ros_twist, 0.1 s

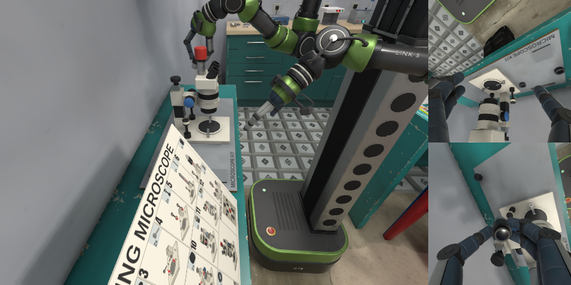R 515 -105 1057, 30 -7 -95, -91 28 -30, 20, tips 0 -18 144, 12 19 146, -12 20 146. L 293 167 962, 39 -31 -87, 63 77 0, 109, tips 0 64 145, 12 -63 147, -12 -63 147. Base. Camera 394 696 1279, 6 -78 -62, -100 -6 -2

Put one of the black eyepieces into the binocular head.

right_twist: {linear: {x: -0.154, y: 0.135, z: 0.128}, angular: {x: -0.02, y: -0.32, z: 0.10}}
right_gripper: {position: 0.005}
right_thumb: {thumb_x: 0.000, thumb_y: 0.000, thumb_z: 0.000}
right_index: {index_x: 0.000, index_y: 0.000, index_z: 0.000}
right_middle: {middle_x: 0.000, middle_y: 0.000, middle_z: 0.000}
left_twist: {linear: {x: 0.000, y: 0.000, z: 0.000}, angular: {x: 0.00, y: 0.00, z: 0.00}}
left_gripper: {position: 0.110}
left_thumb: {thumb_x: 0.000, thumb_y: 0.000, thumb_z: 0.000}
left_index: {index_x: 0.000, index_y: 0.000, index_z: 0.000}
left_middle: {middle_x: 0.000, middle_y: 0.000, middle_z: 0.000}
cmd_vel: {linear: {x: 0.000, y: 0.000}, angular: {z: 0.00}}
